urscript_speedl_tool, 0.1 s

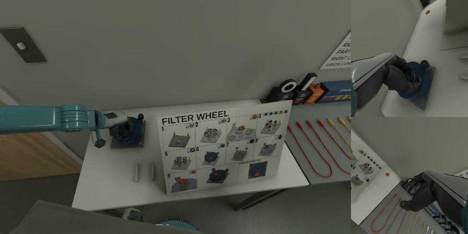R 507 278 260, 0 100 0, -21 0 98, 34, tips 15 22 125, 24 72 125, 6 71 125. L -207 541 340, -1 100 0, -57 -1 -82, 27, tips 16 -26 124, 24 -68 126, 6 -68 125. Base. Head 10 52. Camera 621, 0 79 61, 100 0 0

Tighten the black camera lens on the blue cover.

speedl(in_tool([0.000, 0.000, 0.000, 0.00, 0.00, 0.00]), a=5) # right
rq_move(163) # right
set_thumb([0.000, 0.000, 0.000]) # right
set_index([0.000, 0.000, 0.000]) # right
set_middle([0.000, 0.000, 0.000]) # right
speedl(in_tool([0.003, 0.006, 0.003, -0.01, 0.03, 0.98]), a=5) # left
rq_move(223) # left
set_thumb([0.000, 0.000, 0.000]) # left
set_index([0.000, 0.000, 0.000]) # left
set_middle([0.000, 0.000, 0.000]) # left
set_base([0.000, 0.000, 0.00])
set_head([0.00, 0.00])
